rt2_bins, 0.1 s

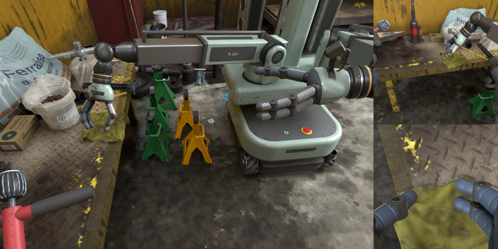R 328 -832 509, 49 -24 -84, -27 -96 11, 43, tips 0 -30 145, 12 30 147, -12 29 147. L 540 -370 759, -27 -95 -18, -96 28 0, 126, tips 0 75 145, 12 -74 147, -12 -74 147. Camera 916 -546 1024, -73 3 -68, 8 100 -4

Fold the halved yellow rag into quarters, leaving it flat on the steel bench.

0 128 128 128 128 128 128 168 128 128 128 128 128 128 128 128 128 128 128 128 128 128 128 0 128 128 128 128 128 128 128 128 128
